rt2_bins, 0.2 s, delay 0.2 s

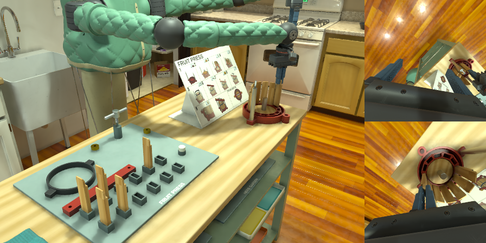R 905 187 159, 0 0 -100, -51 -86 0, 5. L 810 492 363, 0 0 -100, 51 -86 0, 110. Base. Camera 1396 -1097 615, -57 69 -45, 77 63 0

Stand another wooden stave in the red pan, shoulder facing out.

0 128 128 126 128 128 128 255 128 128 128 128 128 128 0 128 128 128
